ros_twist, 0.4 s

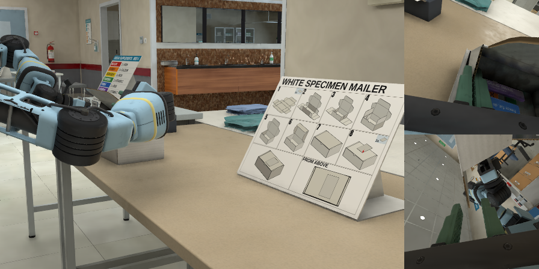R 545 -112 197, -10 99 1, -58 -5 -81, 29. L 584 130 119, 94 4 -35, 8 -99 11, 2. Base. Camera 3 -1356 331, 54 82 -17, 83 -55 0

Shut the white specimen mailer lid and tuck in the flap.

right_twist: {linear: {x: 0.012, y: 0.014, z: 0.008}, angular: {x: 0.18, y: 0.17, z: 0.08}}
right_gripper: {position: 0.029}
left_twist: {linear: {x: 0.000, y: 0.000, z: 0.000}, angular: {x: 0.00, y: 0.00, z: 0.00}}
left_gripper: {position: 0.002}
cmd_vel: {linear: {x: 0.000, y: 0.000}, angular: {z: 0.000}}
